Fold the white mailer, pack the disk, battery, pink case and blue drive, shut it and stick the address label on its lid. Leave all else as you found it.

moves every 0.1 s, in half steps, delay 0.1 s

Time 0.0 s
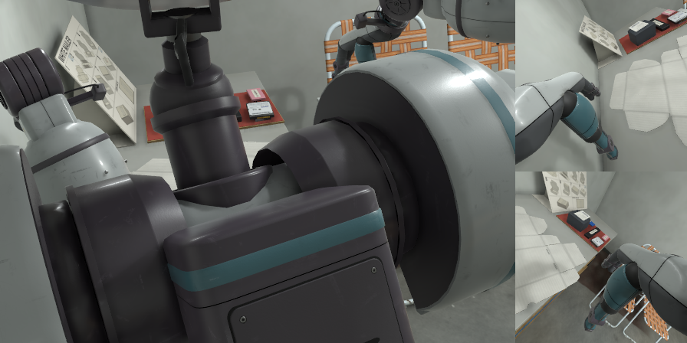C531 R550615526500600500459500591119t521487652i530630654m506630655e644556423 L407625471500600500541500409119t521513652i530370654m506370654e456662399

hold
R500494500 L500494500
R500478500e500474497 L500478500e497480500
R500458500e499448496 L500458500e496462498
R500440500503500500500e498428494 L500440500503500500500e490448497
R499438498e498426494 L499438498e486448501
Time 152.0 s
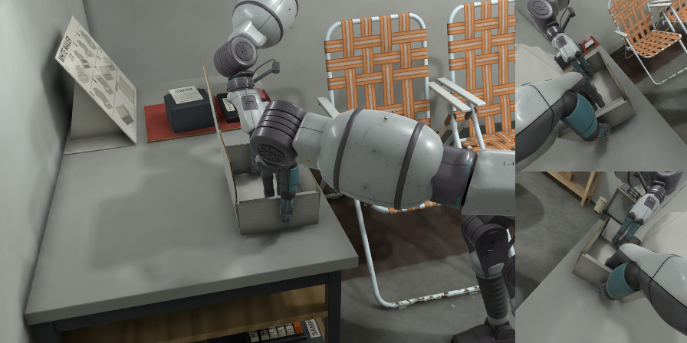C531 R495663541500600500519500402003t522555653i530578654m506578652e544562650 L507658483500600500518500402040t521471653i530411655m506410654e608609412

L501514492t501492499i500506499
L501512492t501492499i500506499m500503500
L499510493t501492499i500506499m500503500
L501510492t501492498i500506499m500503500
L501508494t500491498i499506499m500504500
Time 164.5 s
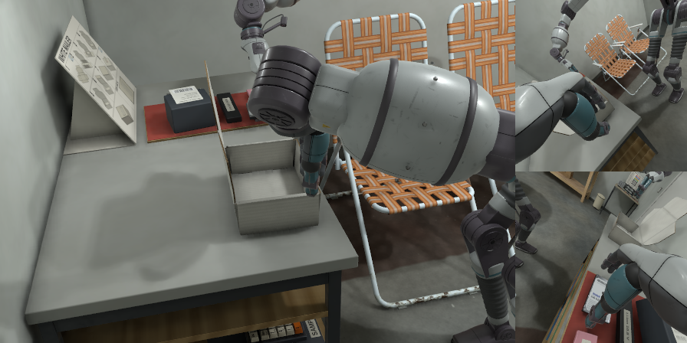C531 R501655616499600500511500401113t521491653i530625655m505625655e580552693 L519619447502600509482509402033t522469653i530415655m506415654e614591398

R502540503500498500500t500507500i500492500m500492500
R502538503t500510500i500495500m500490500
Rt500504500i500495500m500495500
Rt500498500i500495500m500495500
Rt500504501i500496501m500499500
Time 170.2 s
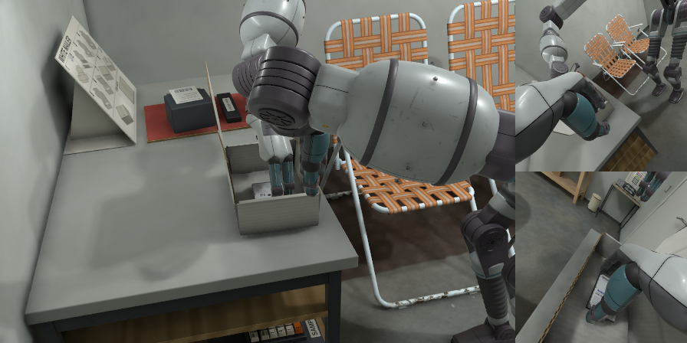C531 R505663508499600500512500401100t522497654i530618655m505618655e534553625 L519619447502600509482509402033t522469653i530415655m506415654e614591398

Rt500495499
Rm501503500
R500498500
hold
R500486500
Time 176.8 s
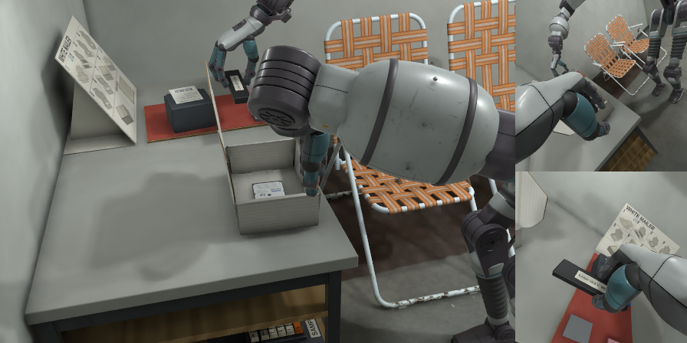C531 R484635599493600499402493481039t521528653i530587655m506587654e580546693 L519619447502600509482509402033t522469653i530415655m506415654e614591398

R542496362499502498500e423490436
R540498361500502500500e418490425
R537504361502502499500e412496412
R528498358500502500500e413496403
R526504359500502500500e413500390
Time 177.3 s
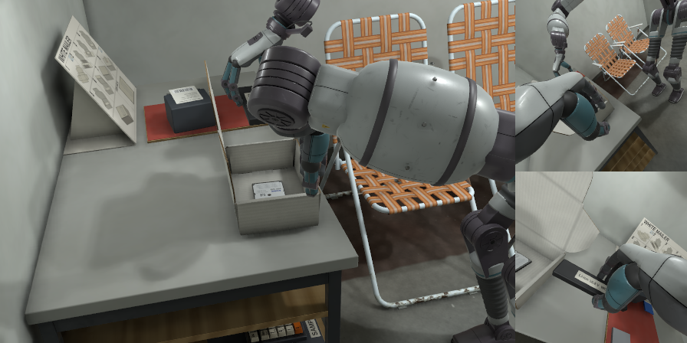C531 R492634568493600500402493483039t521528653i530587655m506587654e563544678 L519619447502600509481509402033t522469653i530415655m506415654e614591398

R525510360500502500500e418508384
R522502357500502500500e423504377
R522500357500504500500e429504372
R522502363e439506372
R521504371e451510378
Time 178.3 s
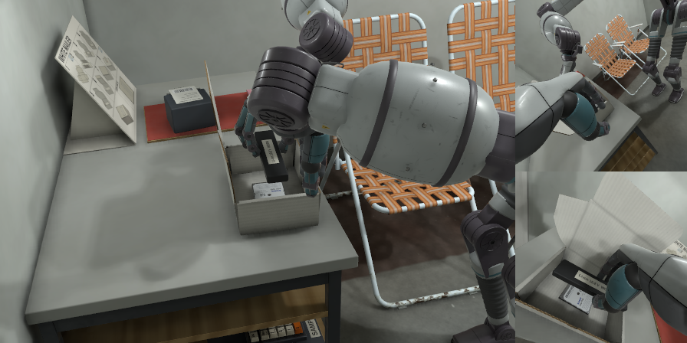C531 R501639513493600500401493487039t521528653i530587655m506587654e535548627 L519619447502600509481509402033t522469653i530415655m506415654e614591398

hold
R500500500
R497512500
R496534501
R497558502500502500500e498532491
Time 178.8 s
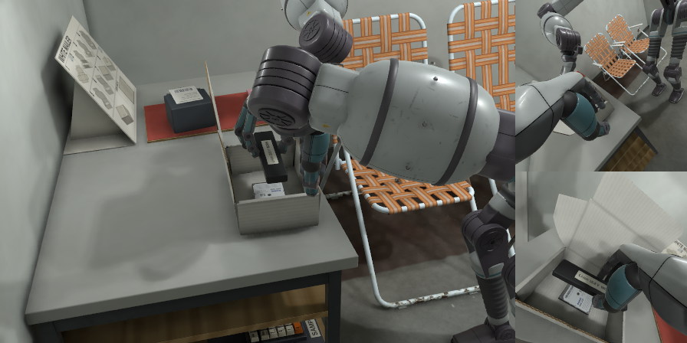C531 R501642513493600500401493487039t521528653i530587655m506587654e535550627 L519619447502600509482509402033t522469653i530415655m506415654e614591398

R500576503e497542487
R498574501e498542488
R500566503e499540493
R496542501e501526494
R500528500e501518494
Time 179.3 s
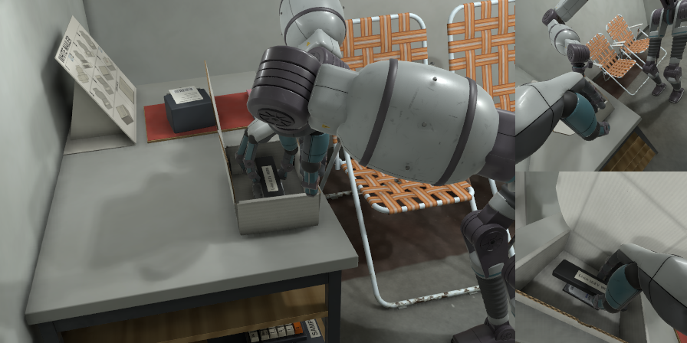C531 R500658514493600500401493487039t521528653i530587655m506587654e534559624 L519619447502600509482509402033t522469653i530415655m506415654e614591398

R502516499
hold
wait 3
R500500500t501511498i499492498m500497499
Rt501500500i500499500m500499500
Rt500499500i500501500m500501500
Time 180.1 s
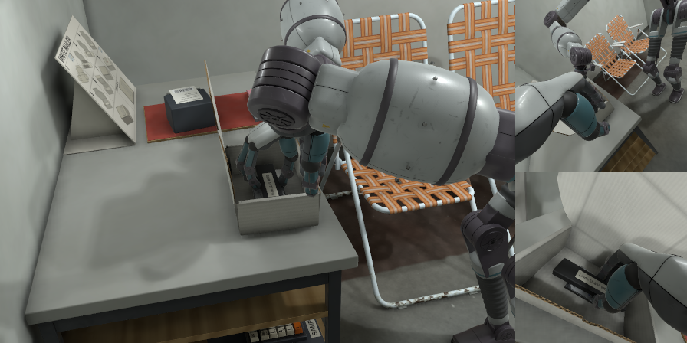C531 R500661514493600500401493487039t521528653i530587655m506588654e535560623 L519619447502600509482509402033t522469653i530415655m506415654e614590398

R500498500
Rt500500499i500501500m500501500
Rt500499500i500501500m500501500
Rt500496500i500505500m500505500
Rt500491500i500509500m500509500
Rt500490500i500511500m500511500
Rt500493500m500507500
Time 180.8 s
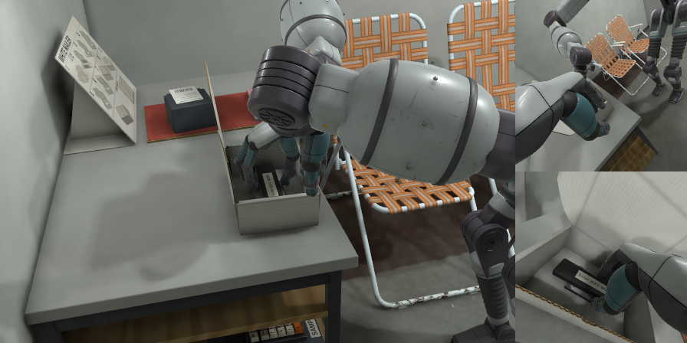C531 R500660514493600500401493487055t521520653i530595655m506595654e535560623 L519619447502600509482509402033t522469653i530415655m506415654e614590398

hold
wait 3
R499500498
hold
R500484497
R502458499
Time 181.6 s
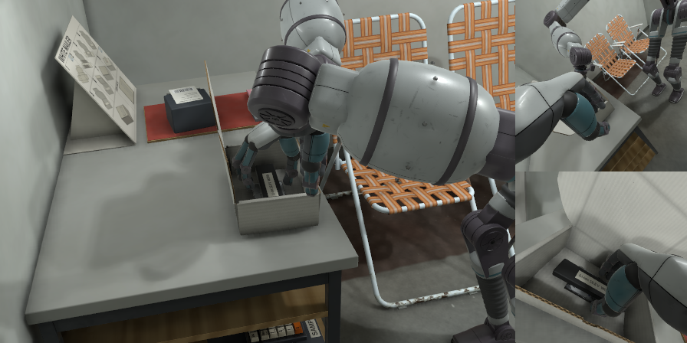C531 R500660514493600500401493487065t521515653i530601655m506600654e535560623 L519619447502600509482509402033t522469653i530415655m506415654e614590398

R501426502e500452513
R501402507e502436519
R500398516e506434531
R497416528e512448544
R495446552500498497500e519464559
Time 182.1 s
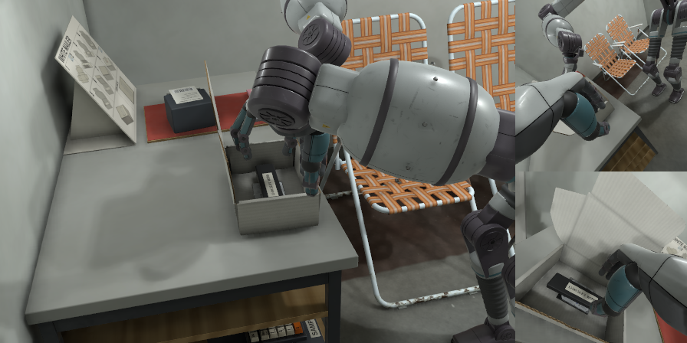C531 R500638516492600499401492487065t521515653i530601655m506600654e536547630 L519619447502600509482509402033t522469653i530415655m506415654e614591398

R497472579e528478577
R495488606500498497500e540488601
R493496623500498497500e551492613
R492500629e559496616
R491498627500498497500e566494616
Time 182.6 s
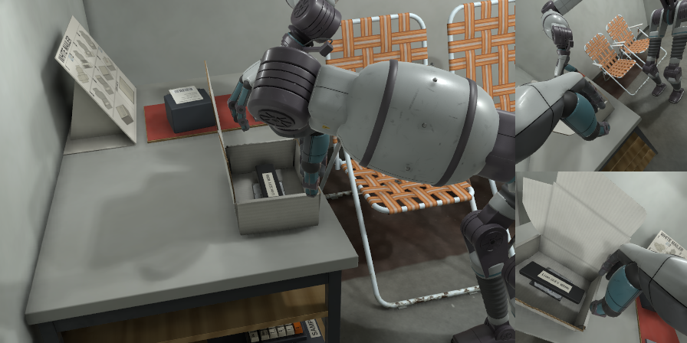C531 R499634539494600500401494486065t521515653i530601655m506600654e543544649 L519619447502600509482509402033t522469653i530415655m506415654e614591398

R493502626502498496500e569498606
R491500627e577498607
R492502629500498497500e584504602
R496508633500498497500e590510597
R496508633500498497500e593510592
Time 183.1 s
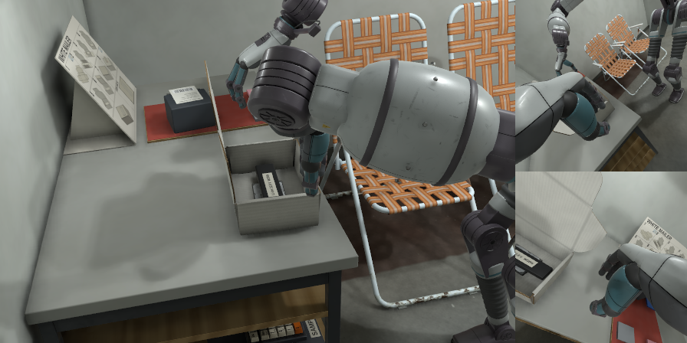C531 R497635571496600500401496484065t521515653i530601655m506600654e562543676 L519619447502600509482509402033t522469653i530415655m506415654e614591398

R493502633500498497500e597504587
R495502632500498497500e596510577
R495498632502498499500e600514571
R496500633502498499500e598516563
R496502636500498497500e593516554
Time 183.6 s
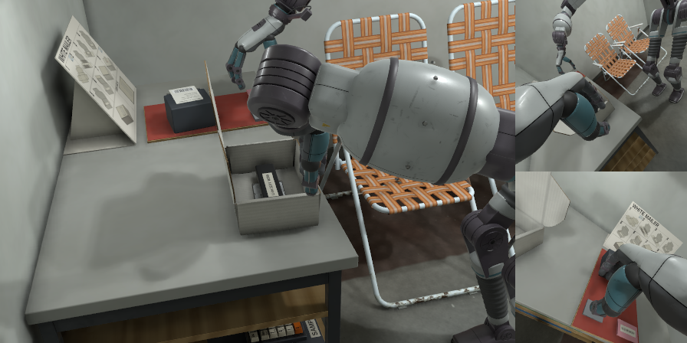C531 R496635605497600500402498481065t521515653i530601655m506600654e586546697 L519619447501600509482509402033t522469653i530415655m506415654e614590398

R493498633500498497500
R491502630500498497500
R492514619
R491530601502498499500
R493550575
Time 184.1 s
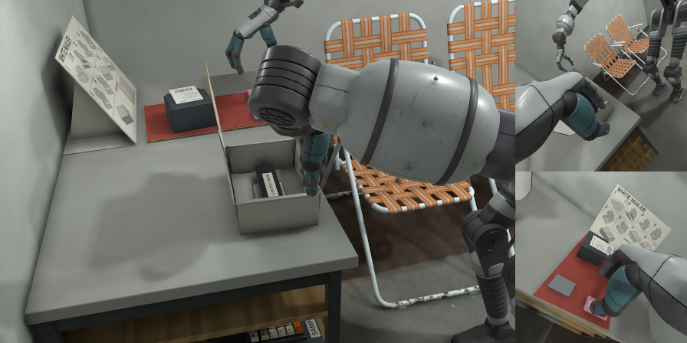C531 R494637637499600500402499480065t521515653i530601655m506600654e608551709 L519619447502600509482509402033t522469653i530415655m506415654e614591398

R495564545
R499572524
R497570510500500500500
R497552502
R499526498
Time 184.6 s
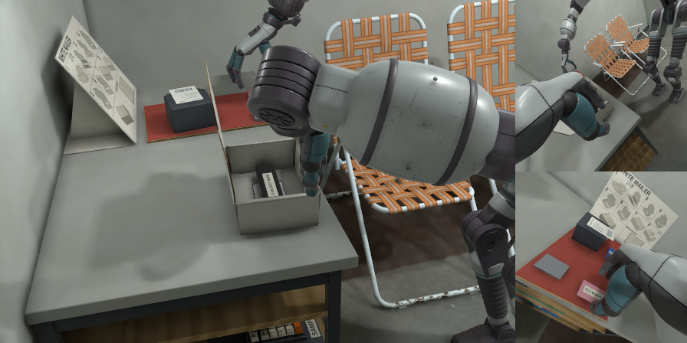C531 R493653646500600501402500479065t521515653i530601655m506600654e608553709 L519619447502600509482509402033t522469653i530415655m506415654e614591398

hold
hold
hold
R500524503t500503500i500498500m500498500
R499544506500502500500t500507500i500495500m500495500
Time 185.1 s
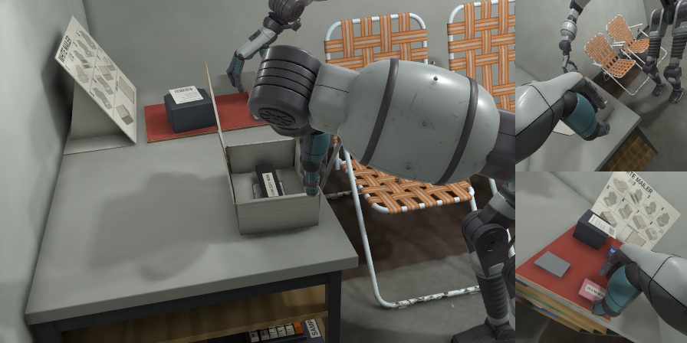C531 R493655646499600501402500479065t521515653i530601655m506600654e607553708 L519619447502600509481509402033t522469653i530415655m506415654e614591398

R501540504t500510500i500491500m500492500
Rt500511500i500490500m500490500
R501500502500500500500t500510500i500489500m500489500
Rt500499500i500498500m500499500
Rt500504499i500496499m500499499
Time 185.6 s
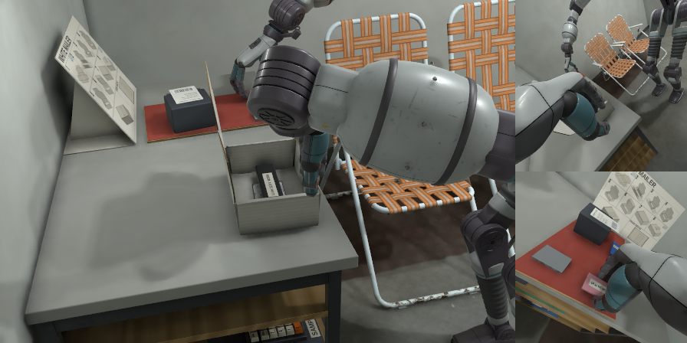C531 R493661646500600501402500480041t521527653i530589655m506588655e605554707 L519619447502600509482509402033t522469653i530415655m506415654e614591398

Rt501510498i500494498m500499499
Rt501514498i500490498m500495499
R500496500
R502478499t501512498m500495499
R503454498t501513497i499491498
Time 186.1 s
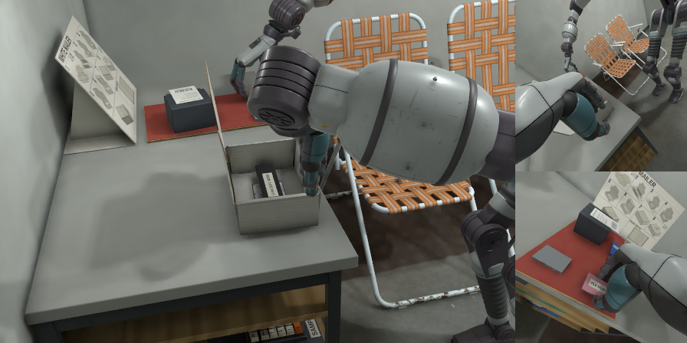C531 R494660646500600501402500480039t521528653i530587654m506588654e605554707 L519619447502600509482509402033t522469653i530415655m506415654e614591398

R503424495
R501406489
R500410477
R500428459
R504456428
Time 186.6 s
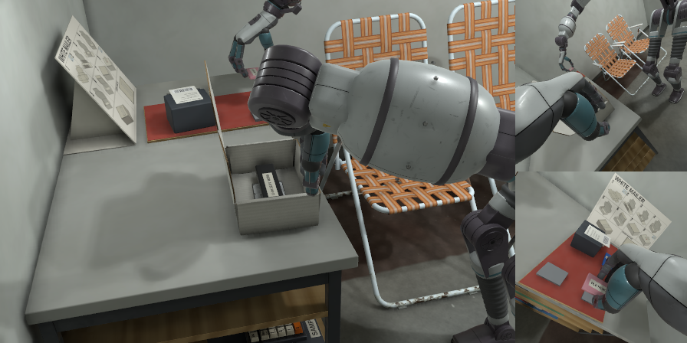C531 R494641643499600501402499480039t521528653i530587654m506588654e611553710 L519619447502600509482509402033t522469653i530415655m506415654e614591398

R506476398500502500500e449486481
R507492374e427482469
R504496367500502500500e416482462
R506502360500502497500e402484450
R507500357e396484440
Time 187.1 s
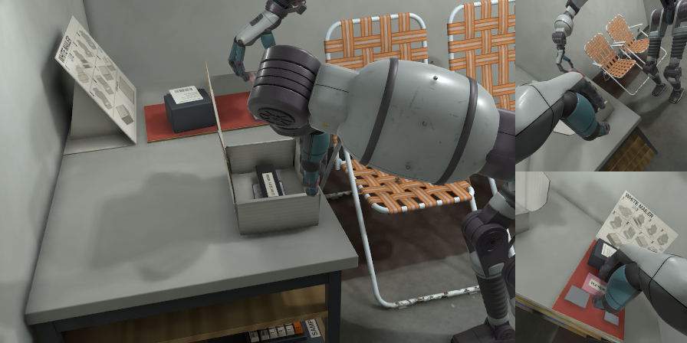C531 R496637612500600501402500482039t521528653i529587654m506588654e593549702 L519619447502600509482509402033t522469653i530415655m506415654e614591398

R507498357500502500500e397486434
R506496360e399490424
R508506366500502500500e401496420
R504500367e404492415
R508508369500502500500e407500408
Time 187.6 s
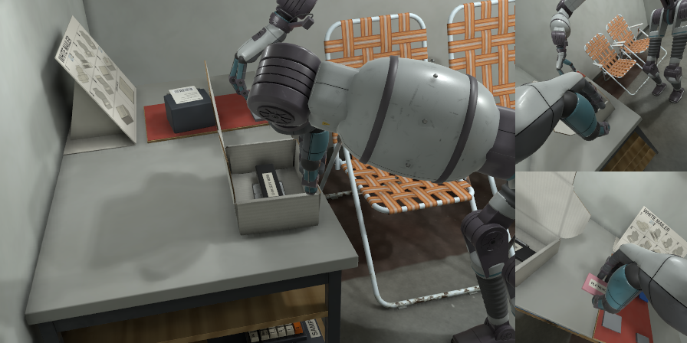C531 R497636580500600501401500483039t521528653i529587654m506588654e573546687 L519619447501600509482509402033t522469653i530415655m506415654e614590398

R507500364e412500402
R509498360500502500500e413500390
R511500359500502500500e417502382
R508496359e425502376
R506496360e433502374
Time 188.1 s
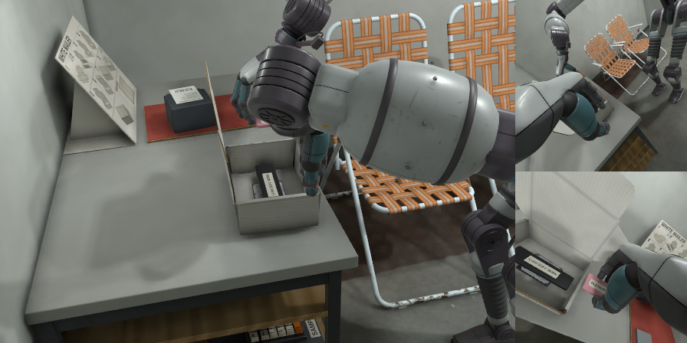C531 R499637546500600501401500485039t521528653i529587654m506588654e550546661 L519619447502600509481509402033t522469653i530415655m506415654e614591398

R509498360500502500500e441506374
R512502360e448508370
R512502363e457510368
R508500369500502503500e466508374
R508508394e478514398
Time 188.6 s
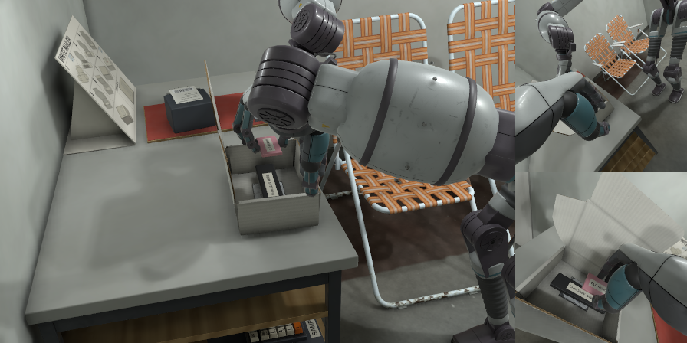C531 R501637511501600501401501486039t521528653i529587654m506588654e535548628 L519619447502600509481509402033t522469653i530415655m506415654e614591398

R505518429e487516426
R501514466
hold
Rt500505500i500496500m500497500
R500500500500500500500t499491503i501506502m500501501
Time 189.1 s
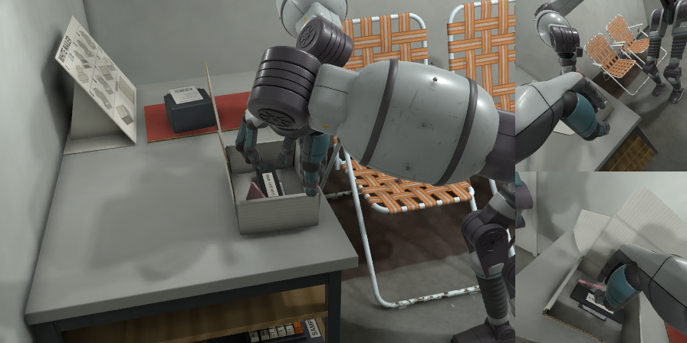C531 R502639498500600501401500487021t522540650i529578652m506584653e532550612 L519619447502600509481509402033t522469653i530415655m506415654e614591398

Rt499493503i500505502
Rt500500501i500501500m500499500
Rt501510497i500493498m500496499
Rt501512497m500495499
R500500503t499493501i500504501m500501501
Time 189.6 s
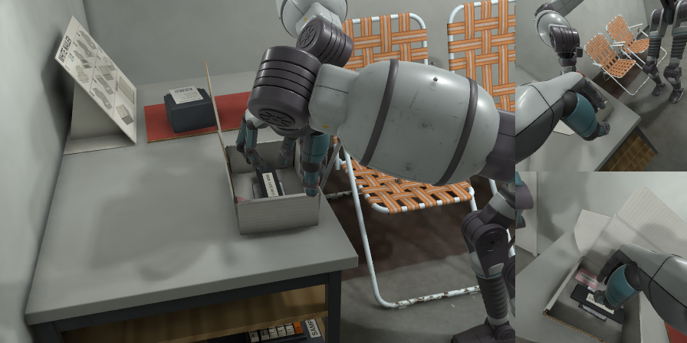C531 R502639497500600501401500487018t522541651i530578653m506582653e532550611 L519619447502600509482509402033t522469653i530415655m506415654e614591398

R499498521t499486502i500510502m500506501
R494498548t499482502i500513502m500510501
R488494581t500486501i500512501m500511501e514488578
R486492605500498500500t500488500i500512500m500511500e522484602
R483488620t500488500i500512500m500511500e531482616
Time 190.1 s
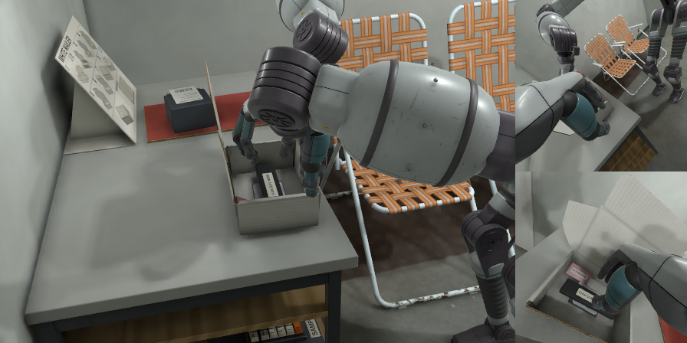C531 R501639509500600501401500487046t521525653i530591655m506592655e533550620 L519619447502600509482509402033t522469653i530415655m506415654e614591398

R483490626499498498500t500488500i500511500m500511500e539488620
R483492626499498498500t500488500i500511500m500511500e546490619
R485492626t500488500i500511500m500511500e553490619
R487494628500498500500t500489500i500511500m500512500e559492614
R486502631t500489500i500511500m500512500e564498610
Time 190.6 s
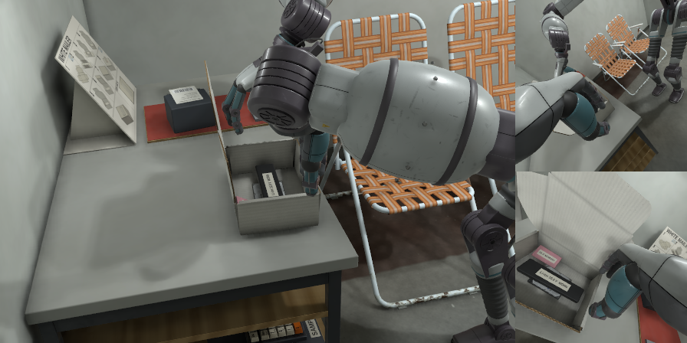C531 R496636543499600500401499485085t521505653i530611655m506611655e547546656 L519619447502600509482509402033t522469653i530415655m506415654e614591398

R481502627502498499500t500490500i500510500m500510500e568500605
R473500624i500506500e567498595
R463496621500498500500e568496586
R457502623500498500500e567502575
R449496625500498500500e565502566
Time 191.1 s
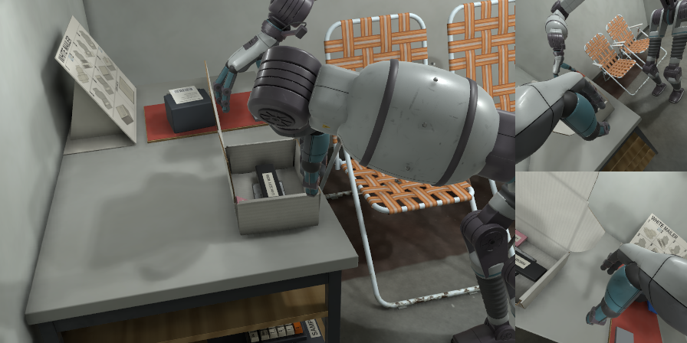C531 R490636572500600501401500483105t521495653i530621655m506620655e560546675 L519619447502600509481509402033t522469653i530415655m506415654e614591398

R443492624e558496556
R441500618e549498546
R435502608500498500500e536504533
R427496601e527496522
R431514606e516504513
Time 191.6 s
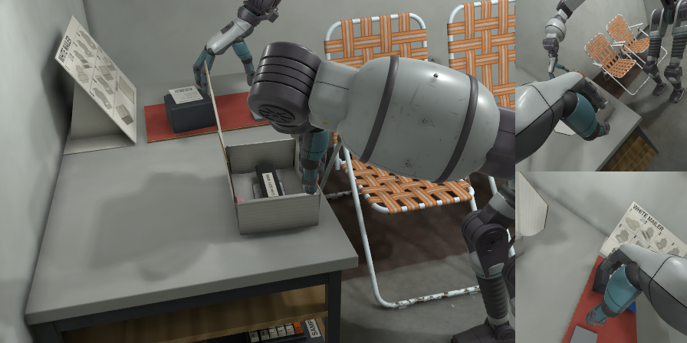C531 R475635601499600500402499481105t521495653i530621655m506621655e574545688 L519618447501600509482509402033t522469653i530415655m506415654e614590398

R427504604e509500508
R432508605500498500500e508502507
R432502605e507504505
R431496606e499502498
R441516593e492510493
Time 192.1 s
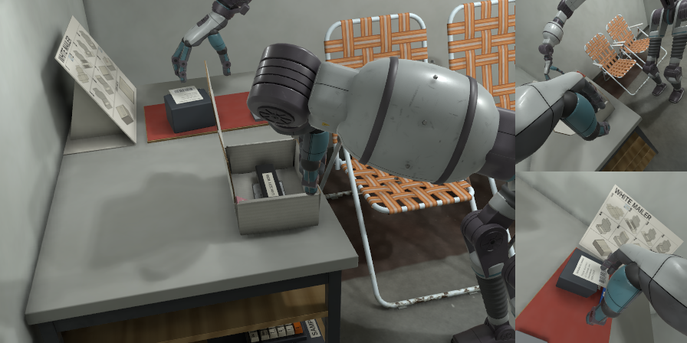C531 R457636628500600500402500480105t521495653i530621655m506621655e576546690 L519619447501600509482509402033t522469653i530415655m506415654e614590398

R449528574e486514488
R464548549501498502500e480518485
R478564527e479522483
R490574510e482524484
R497568502e483522485
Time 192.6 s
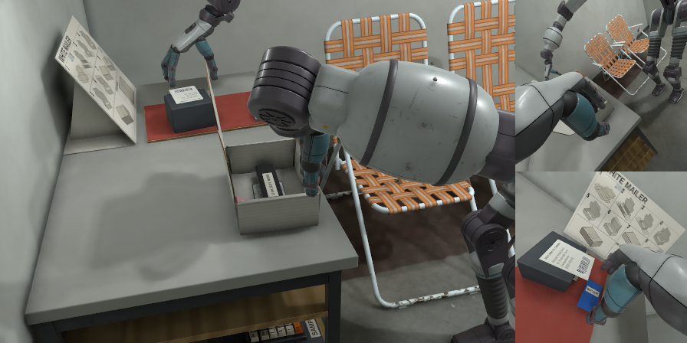C531 R448647642500600500402500479105t521495653i530621655m506621655e572550687 L519619447502600509482509402033t522469653i530415655m506415654e614591398

R502548499
hold
R499500498
hold
hold
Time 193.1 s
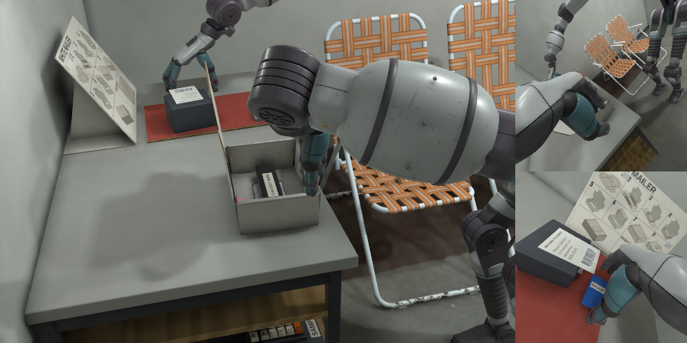C531 R448655642499600501402500479105t521495653i530621655m506621655e570553685 L519619447502600509481509402033t522469653i530415655m506415654e614591398

R500524503500502500500t500504500i500498500m500498500
R499544506t500507500i500495500m500494500
R501542504t500510500i500492500m500491500
R498516501t500511500i500490500m500489500
Rt500506500i500489500m500489500
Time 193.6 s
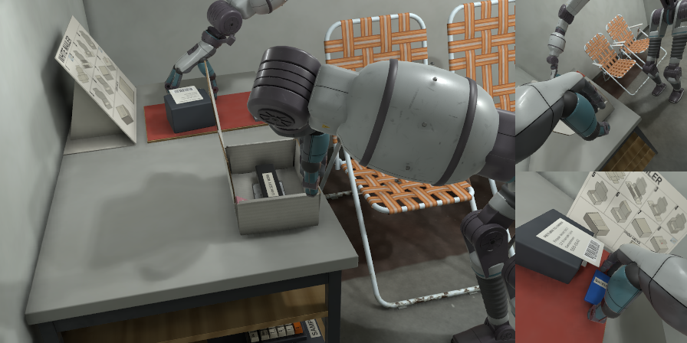C531 R447661643500600501402500480087t521505653i530612655m506612655e569556684 L519619447502600509482509402033t522469653i530415655m506415654e614591398

Rt500505500i500496500m500495500
Rt500501500i500501500m500500499
Rt500508501i500499500m500500499
Rt500513500i500494500m500497500
R500496500t500516500i500491500m500495500
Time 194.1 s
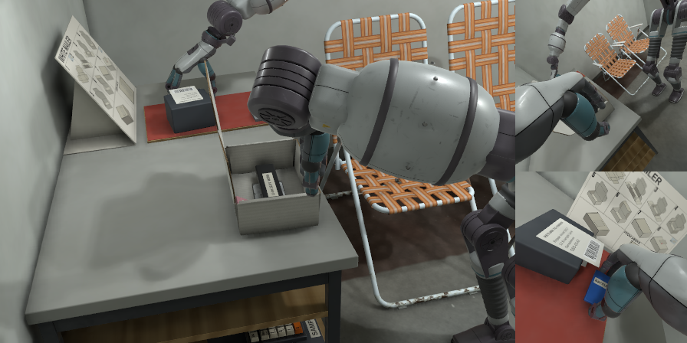C531 R447661643499600501402500480080t521508653i530609655m506609654e569556684 L519619447502600509482509402033t522469653i530415655m506415654e614591398

R500480500m500494500
R500456500i500490500m500493500
R501428502e518468516
R506408501
R514410486
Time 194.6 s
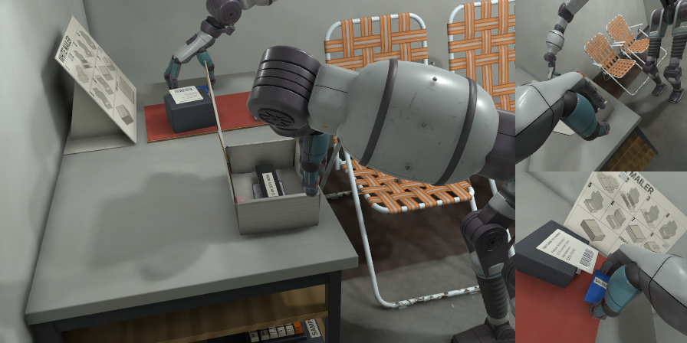C531 R448651643499600501402499480079t521509653i530608655m506609655e571553686 L519619447502600509482509402033t522469653i530415655m506415654e614591398

R525426465
R545452434499502498500
R559468407e513480510
R571484387
R574486378502502499500
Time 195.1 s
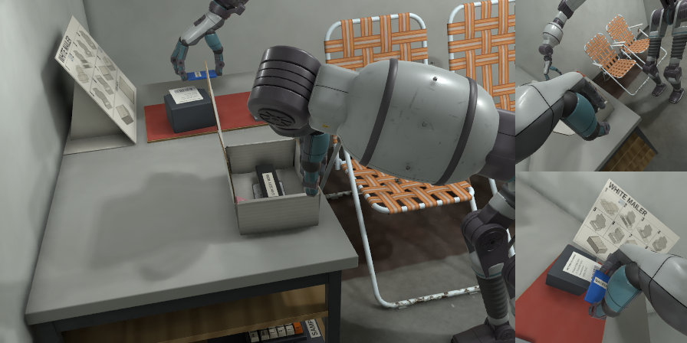C531 R458637629499600500402499481079t521509653i530608655m506609655e577547691 L519619447502600509482509402033t522469653i530415655m506415654e614591398

R576494376e487498490
R576496381e486494488
R576498384499502498500e478494482
R573496383e470496475
R568502380e457498462
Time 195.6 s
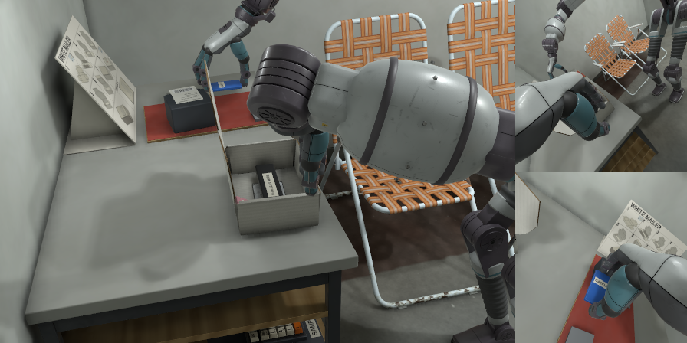C531 R479635595499600501401499483079t521509653i530608655m506609655e572545687 L519619447502600509481509402033t522469653i530415655m506415654e614591398

R561498378e451498454
R553496374500502500500e439494436
R549506372e432500427
R537504366499502498500e426498413
R530506361500502497500e421500397
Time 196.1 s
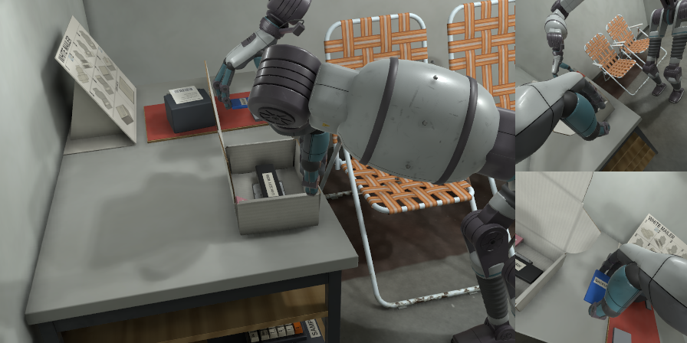C531 R491635567499600501401499485079t521509653i530608655m506609655e561545676 L519619447502600509482509402033t522469653i530415655m506415654e614590398

R525500358e423500387
R526502359500502500500e430504382
R526510365e438512383
R522514373500502500500e445512383
R516520401e460516404
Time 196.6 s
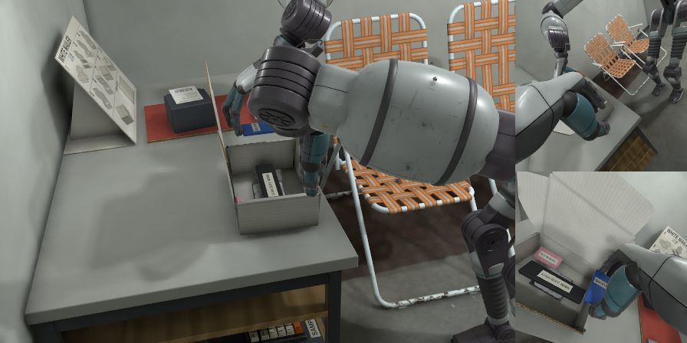C531 R498637532500600501401500487079t521509653i530608655m506609655e543546648 L519619447502600509482509402033t522469653i530415655m506415654e614591398

R511520430e475516433
R504512466498500501500e490510467
hold
hold
R501502502
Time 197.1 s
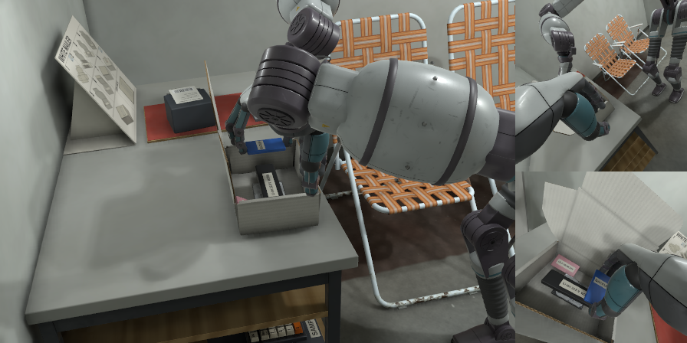C531 R499640520500600501401500487079t521509653i530608655m506609655e537548633 L519619447502600509482509402033t522469653i530415655m506415654e614590398

hold
Rt502515499i499491500
R500504500
R501528502
R503558500
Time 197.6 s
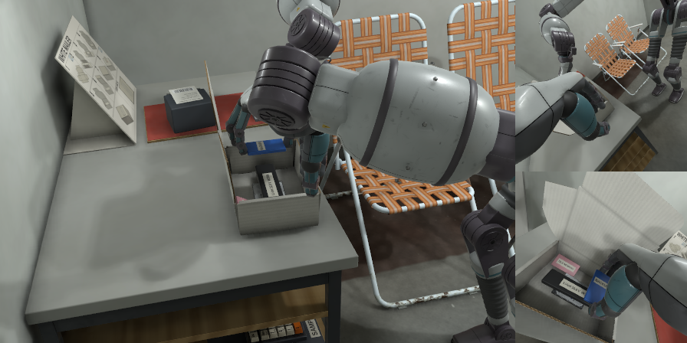C531 R500641519500600500401500487079t522509653i529608655m505608655e537549633 L519619447502600509482509402033t522469653i530415655m506415654e614591398

R502578499e496542485
R500576497t500515500e496540482
R500556497e497530487
R503538498e498524491
R502514499
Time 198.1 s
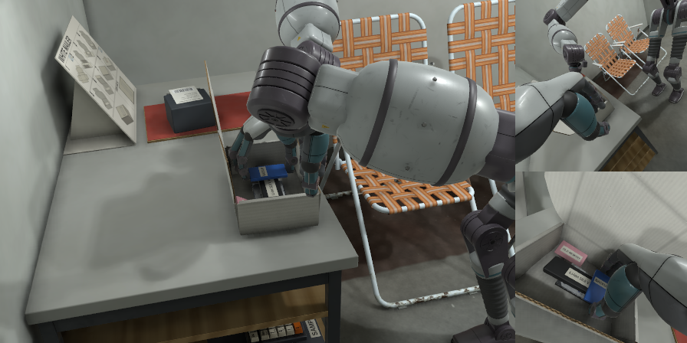C531 R500657519500600501401500487079t522509653i529608655m505608655e536558630 L519619447502600509482509402033t522469653i530415655m506415654e614591398

hold
R500504500
Rt499515499i500491500
hold
R500500500
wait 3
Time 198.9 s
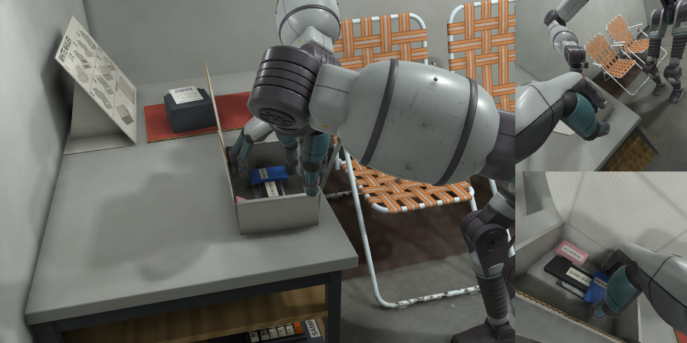C531 R500658519500600500401500487079t521509653i529608655m505608655e536559629 L519619447502600509482509402033t522469653i530415655m506415654e614591398

R500500500
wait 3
Rt500510500i500494500m501496499
R500498500t500503500i500498500m500499500
R501498502t500499500i500501500m500501500
hold
Ri500501500m500501500
Rt500499500i500501500m500501500
Rt500497500i500504500m500504500
